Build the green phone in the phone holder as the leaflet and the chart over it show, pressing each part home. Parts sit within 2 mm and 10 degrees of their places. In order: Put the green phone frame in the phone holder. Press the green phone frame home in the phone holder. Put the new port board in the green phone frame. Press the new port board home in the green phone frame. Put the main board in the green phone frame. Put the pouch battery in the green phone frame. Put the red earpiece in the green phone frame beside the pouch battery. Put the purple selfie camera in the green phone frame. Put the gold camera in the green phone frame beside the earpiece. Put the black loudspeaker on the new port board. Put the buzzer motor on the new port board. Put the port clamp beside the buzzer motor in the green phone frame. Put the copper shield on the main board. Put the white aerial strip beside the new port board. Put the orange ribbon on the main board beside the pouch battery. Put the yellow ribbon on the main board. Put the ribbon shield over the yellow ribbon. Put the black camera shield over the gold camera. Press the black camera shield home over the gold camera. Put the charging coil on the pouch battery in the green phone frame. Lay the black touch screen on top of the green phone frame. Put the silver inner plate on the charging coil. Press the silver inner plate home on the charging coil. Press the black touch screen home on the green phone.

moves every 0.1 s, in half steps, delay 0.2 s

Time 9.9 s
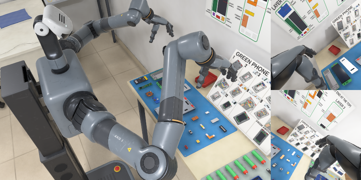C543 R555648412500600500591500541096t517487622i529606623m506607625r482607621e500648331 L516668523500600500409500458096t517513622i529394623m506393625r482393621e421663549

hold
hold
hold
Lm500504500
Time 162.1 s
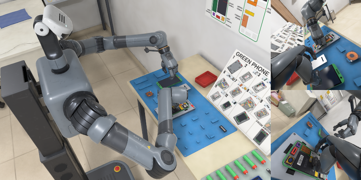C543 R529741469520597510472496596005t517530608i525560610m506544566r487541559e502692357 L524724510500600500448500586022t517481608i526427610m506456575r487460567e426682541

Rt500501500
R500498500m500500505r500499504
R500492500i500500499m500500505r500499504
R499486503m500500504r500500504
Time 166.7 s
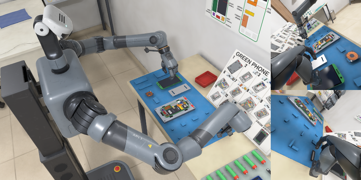C543 R583741426521597510474496596025t517518607i527575609m506544574r487540566e507681354 L524724510500600500448500586022t517481608i526427610m506456575r487460567e426682541

R499506498502500499500
R500502500
hold
hold
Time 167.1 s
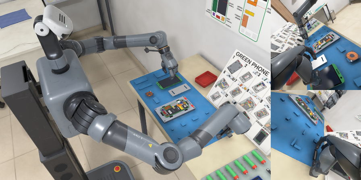C543 R583743426521597510474496596025t517518607i527575609m506544574r487540566e507681354 L524724510500600500448500586022t517481608i526427610m506456575r487460567e426682541

hold
Rt500505500i499495500
hold
Ri499495500
Rt500501500i500500501
Rt501500499i500498499
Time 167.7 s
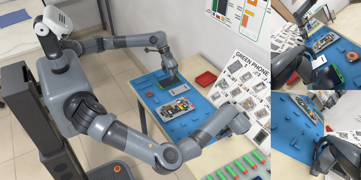C543 R583743426521597510474495596020t517521607i526571609m506544574r487540566e507681354 L524724510500600500448500586022t517481608i526427610m506456575r487460567e426682541

Rt501502499i500496498m500500497r500500497
hold
Rt500503500i500495499m500500497r500500497
Rm500500497r500500497
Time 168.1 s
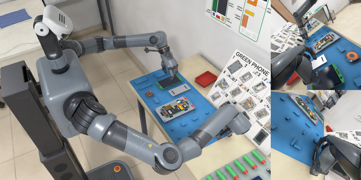C543 R583743426521597510474495596020t517521607i526571609m506544574r487540566e507681354 L524724510500600500448500586022t517481608i526427610m506456575r487460567e426682541

Rt500503499m500500497r500500497
R500500500m500500497r500500497
R500494500
R494484501m500500497r500501498
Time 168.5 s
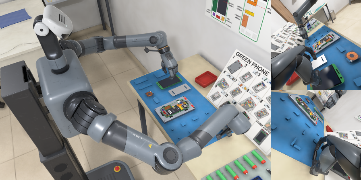C543 R583743426521597510474495596020t517521608i526570609m506544570r487540561e507681354 L524724510500600500448500586022t517481608i526427610m506456575r487460567e426682541

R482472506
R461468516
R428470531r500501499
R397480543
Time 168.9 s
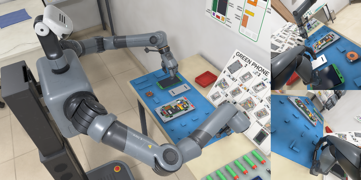C543 R581740427521597510474496596020t517521608i526571609m506544566r487541559e507681352 L524724510500600500448500586022t517481608i526427610m506456575r487460567e426682541

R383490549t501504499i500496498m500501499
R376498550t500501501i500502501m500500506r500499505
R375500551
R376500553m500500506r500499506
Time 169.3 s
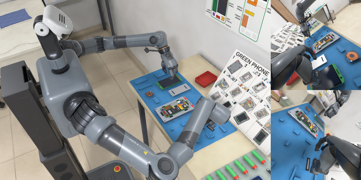C543 R562736435522597510474496597015t517524607i526566608m506544566r487542558e502680342 L524724510500600500448500586022t517481608i526427610m506456575r487460567e426682541

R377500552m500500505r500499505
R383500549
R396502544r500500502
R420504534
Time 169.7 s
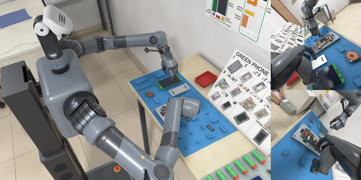C543 R535736446522597510474496597016t517524608i526568609m506544573r487540565e497682338 L524724510500600500448500586022t517481608i526427610m506456575r487460567e426682541

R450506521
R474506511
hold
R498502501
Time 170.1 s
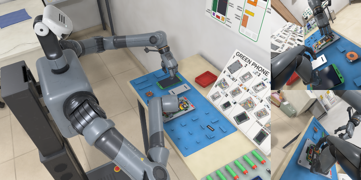C543 R518737454522597509474496597016t517524608i526568609m506544575r487540567e495688340 L524724510500600500448500586022t517481608i526427610m506456575r487460567e426682541

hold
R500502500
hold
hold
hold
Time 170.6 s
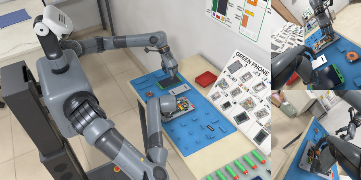C543 R517738454522597510474496596016t517524608i526568609m506544575r487540567e494689340 L524724510500600500448500586022t517481608i526427610m506456575r487460567e426682541

R516492493498498501500t500495500i501505500
R536486483496496505500t500493500i501507500
R569488468493494509500
R597492456491492512500
R616494449490490515500
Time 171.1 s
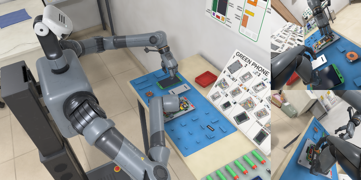C543 R520737453520598509473497596022t517520608i526573609m506544575r487540567e496687340 L524724510500600500448500586022t517481608i526427610m506456575r487460567e426682541

R623498445491490517500
R625498444491490517500
R622500446490488518500
R610512453490490515500
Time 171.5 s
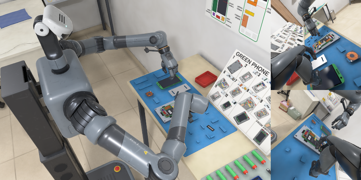C543 R543735442510599504467500594026t517517608i527575609m506544575r487540567e503679343 L524724510500600500448500586022t517481608i526427610m506456575r487460567e426682541

R589526461491492512500
R555532474493494509500
R527528486495496503500
R510518494496498500500
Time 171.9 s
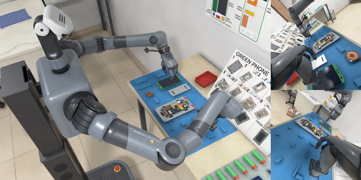C543 R565737432497600499459500591026t517517608i527575609m506544575r487540567e510678358 L524724510500600500448500585022t517481608i526427610m506456575r487460567e426682541

hold
hold
R500502500
hold
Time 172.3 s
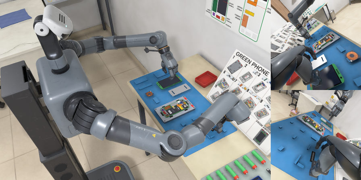C543 R569741430495600496457501590026t517517608i527575609m506544575r487540567e512678364 L524724510500600500448500586022t517481608i526427610m506456575r487460567e426682541

hold
hold
R499502498
R499506498
R500514500
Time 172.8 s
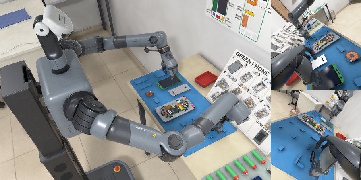C543 R569741430495600496457502590026t517517608i527575609m506544575r487540567e512678364 L524724510500600500448500586022t517481608i526427610m506456575r487460567e426682541

R500520500
R498518501
R498510501
hold
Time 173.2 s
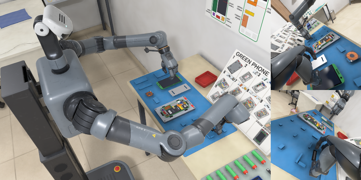C543 R569745430495600496457502590026t517517608i527575609m506544575r487540567e511679365 L524724510500600500448500586022t517481608i526427610m506456575r487460567e426682541

R499504498
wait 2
Rt500503500i500498501
Rt500505500i500495501
hold
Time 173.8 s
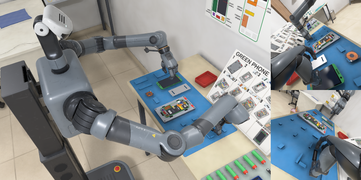C543 R569745430496600496457502590026t517517608i527575608m506544575r487540567e511680365 L524724510500600500448500586022t517481608i526427610m506456575r487460567e426682541

Rt500503500i500495500
R502504496t500502500
Rt500497500i500499500
Rt500500499i500497499m500500498r500500498
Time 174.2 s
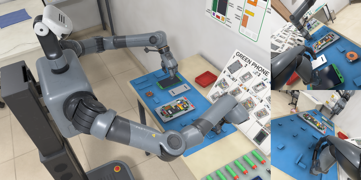C543 R568745430495600496457501590020t517522608i526572609m506544575r487540567e511680365 L524724510500600500448500585022t517481608i526427610m506456575r487460567e426682541

Rt500502499i499495499m500500497r500500497
Rm500500497r500500497
R501498497m500500497r500500497
R499492498500502500500t500503499m500500497r500500497
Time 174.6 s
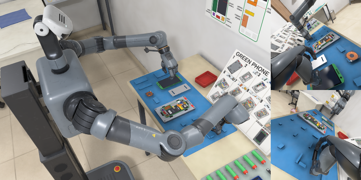C543 R569745430495600496457501590020t517521608i526571609m506544573r487540565e511680365 L524724510500600500448500586022t517481608i526427610m506456575r487460567e426682541

R494480501i500495499m500500497r500500497
R484468507500502500500m500500497r500500497
R458462520500504500500
R432464531500508500500m500500497r500501498e488492449
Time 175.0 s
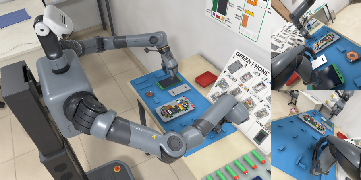C543 R568743430495600496458502591020t517521608i526570609m506544569r487540561e511680364 L524724510500600500448500586022t517481608i526427610m506456575r487460567e426682541

R414476539500508500500
R403490544501508502500
R399500546501508502500
R399502546501510502500
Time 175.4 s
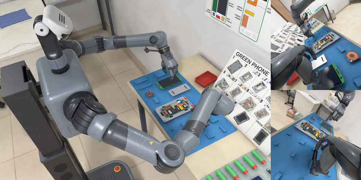C543 R553737437496600496463502593020t517521608i526570610m506544566r487541559e508678354 L524724510500600500448500586022t517481608i526427610m506456575r487460567e426682541

R399500546501510502500
R401500545502508499500
R411502542502508499500
R424504536501508502500e496510500
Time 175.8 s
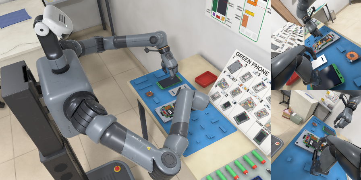C543 R532737447495600496470502595020t517521608i526570610m506544566r487541559e505681348 L524724510500600500448500586022t517481608i526427610m506456575r487460567e426682541

R447504525
R470504513500502500500
R488504507
R497504502
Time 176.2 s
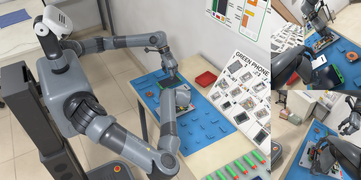C543 R517738454495600496474502597020t517521608i526570610m506544566r487541559e503683348 L524724510500600500448500586022t517481608i526427610m506456575r487460567e426682541

hold
hold
hold
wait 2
R497504499502498499500
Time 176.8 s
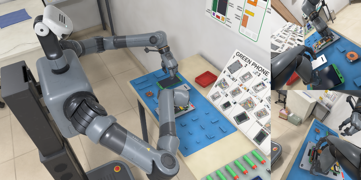C543 R517739454495600496474502597020t517521608i526570610m506544566r487541559e503683348 L524724510500600500448500586022t517481608i526427610m506456575r487460567e426682541

R497508499
R498508501502498499500
R500508500
R500506500
R500504500
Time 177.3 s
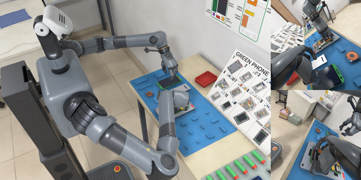C543 R517740454496600497473501596020t517521608i526570610m506544566r487541559e503684348 L524724510500600500448500586022t517481608i526427610m506456575r487460567e426682541

hold
hold
Rt501502500i500497499
Rt500500499i500500501
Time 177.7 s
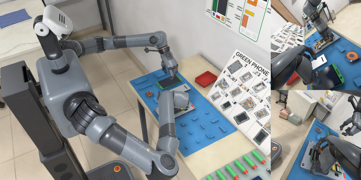C543 R517741454496600498473501596020t517521608i526570610m506544566r487541559e503684348 L524724510500600500448500586022t517481608i526427610m506456575r487460567e426682541

Rt500499500i500501500
Rt500498500i500502500
Rt500498500i500503500
Rt500499500
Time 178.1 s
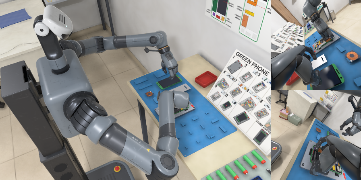C543 R517741454496600498473501596020t517521608i526570610m506544566r487541559e502684348 L524724510500600500448500586022t517481608i526427610m506456575r487460567e426682541

hold
Ri500501500
R500496500i500501500
R500490500
R497490507m500500503r500499502
R495496519m500500506r500499505
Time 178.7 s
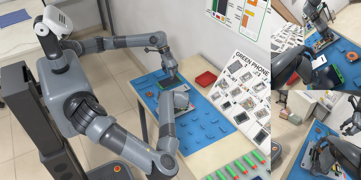C543 R517741454496600498473501596024t517519608i526573610m506544566r487541559e503684348 L524724510500600500448500586022t517481608i526427610m506456575r487460567e426682541

R493500527m500500506r500499506
R494500529i500500499m500500505r500500505
R495502524m500500503r500500503
R497504511m500500502
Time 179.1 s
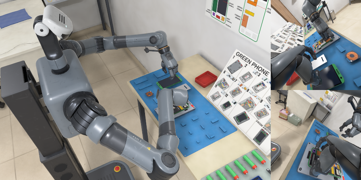C543 R516740458496600498473501596024t517519608i526574610m506544571r487540563e504685350 L524724510500600500448500586022t517481608i526427610m506456575r487460567e426682541

R498508501r500500501
R499510498m500500501
R500510500
hold
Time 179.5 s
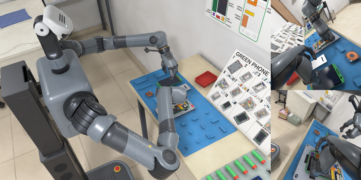C543 R515741461496600497473501596024t517519608i526574609m506544574r487540566e504686353 L524724510500600500448500586022t517481608i526427610m506456575r487460567e426682541

R500500500
R500490500
R500482500500500500500
R499480498
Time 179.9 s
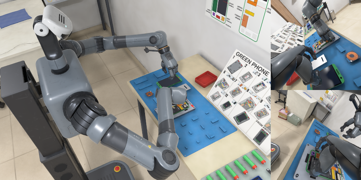C543 R515741461496600497473502596023t517519607i526574609m506544575r487540566e504687353 L524724510500600500448500586022t517481608i526427610m506456575r487460567e426682541

R497486499
hold
R501498502
hold
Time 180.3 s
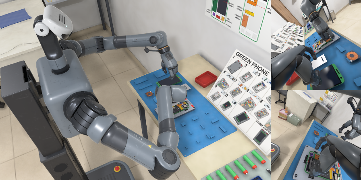C543 R515738461496600497473502596023t517519608i526574609m506544575r487540566e505685353 L524724510500600500448500586022t517481608i526427610m506456575r487460567e426682541

hold
R509490488 L493502497502492499500t500501500i500498500
R519480473 L487504494502480499500
R534468452 L475510489504466500500t500501500
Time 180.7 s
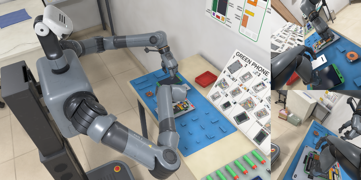C543 R515737461496600497473502596023t517519608i526574609m506544575r487540566e505685353 L524724510500600500448500586022t517481608i526427610m506456575r487460567e426682541

R549462434501500497500 L467512484508456498500
R561462419 L460516480509446495500
R565468410 L458516476509440495500
R569470408500500500500 L458516476510438497500
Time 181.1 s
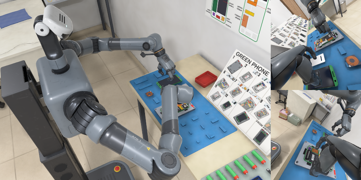C543 R522731451497600498473501596023t517519608i526574609m506544575r487540566e504680345 L519726509500600504430497571024t517482608i527425610m506456575r487460567e417684543

R570472407 L459516478510438497500
R573472408499500498500 L459518478509438495500
R570474410499500498500e484464470 L460518480510438494500
R561476419e489468478 L461518481511436496500
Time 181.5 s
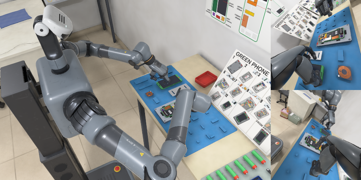C543 R536724432498600499473500596023t517519608i526574609m506544575r487540566e500671335 L510730504500599511406496534024t517482608i527425610m506456575r487460567e405689543

R554478431500500500500 L461520481510436497500
R539484451 L464524482511436498500
R522492471500500500500 L466526483511438498500
R511498487 L470528485511444498500
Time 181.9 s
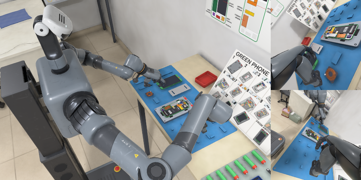C543 R550718414499600500473500596023t517519608i526574609m506544575r487540566e497665330 L501734500498599517401500487024t517482608i527425610m506456575r487460567e401700535

L475528489509452499500
L484522493507466500500
L493514497505478501500
L497508499503488501500
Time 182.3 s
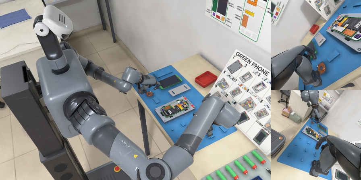C543 R553717410499600500473500596023t517519608i526574609m506544575r487540566e497664329 L495739497492597521414504449024t517482608i527425610m506456575r487460567e404710525

hold
L498502501
hold
hold
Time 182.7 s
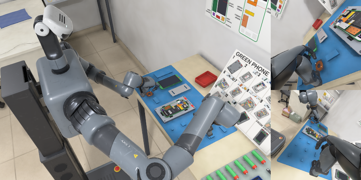C543 R553717410499600500473500596023t517519608i526574609m506544575r487540566e497664329 L494741496490597522420505440024t517482608i527425610m506456575r487460567e405712522

L500502500
hold
L500500500
hold
hold
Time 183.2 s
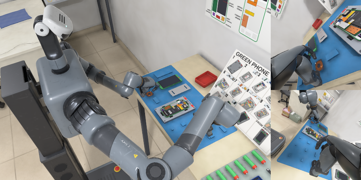C543 R553717410499600500473500596023t517519608i526574609m506544575r487540566e497664329 L494741496490597522420505440024t517482608i527425610m506456575r487460567e405712522

L500506500
L501510502
L501512502
L500510500500502500500
hold
L500504500
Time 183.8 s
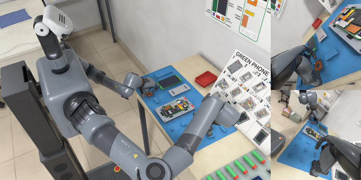C543 R553717410499600500473500596023t517519608i526574609m506544575r487540566e497664329 L494743497490597522420505440024t517482608i527425610m506456575r487460567e405712522

hold
hold
hold
Lt500495500i499506500
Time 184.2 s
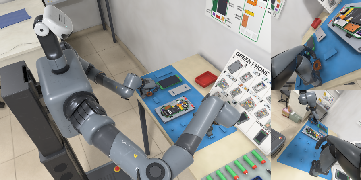C543 R553717410499600500473500596023t517519608i526574609m506544575r487540566e497664329 L494744497490597522419505441024t517482608i527425610m506456575r487460567e405712522

hold
Li499505499
Lt500499500i500501499
Lt501500499i500503498r500500499
Lt501498498i500505498m500500497r500500497
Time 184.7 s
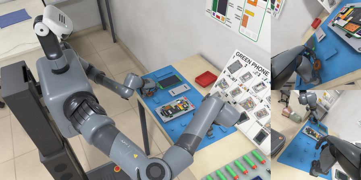C543 R553717410499600500473500596023t517519608i526574609m506544575r487540566e497664329 L494744497490597522419505441019t517478608i526430610m506456575r487460567e405712522

Lt501498499
Lt500497499m500500497r500500497
Lm500500497r500500497
Lm500500497r500500497
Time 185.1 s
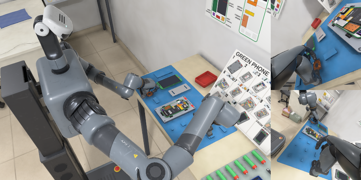C543 R553717410499600500473500596023t517519608i526574609m506544575r487540566e497664329 L494744497490597522419505441019t517479608i526430609m506456572r487460564e405712522

L498496501t500497499m500500497r500500497
L498492501
L504486495m500500497r500499498
L512476488e524498497
